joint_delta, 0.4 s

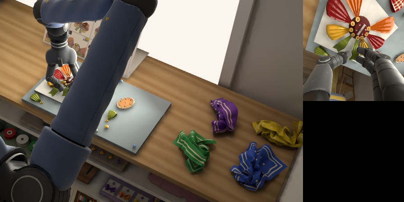R joints 127 4 -123 110 -59 33 -111, 618 72 70, -10 -15 -98, 52 -85 8, 12, tips 0 -17 177, 15 18 179, -15 17 178. Torso joints 554. Camera -436 -730 1416, 63 27 -73, 47 -88 8

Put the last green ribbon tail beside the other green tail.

R499500500500500498501488t500506498i500495498m500495498
